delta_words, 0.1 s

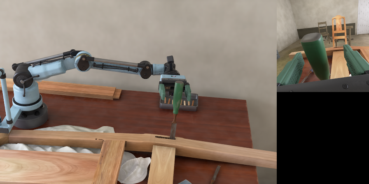R 160 901 1433, 5 -3 -100, -100 -6 -5, 84. Camera 1947, 1 53 85, 100 -2 0

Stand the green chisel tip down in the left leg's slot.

R left 1 up 5 away 22 open 8
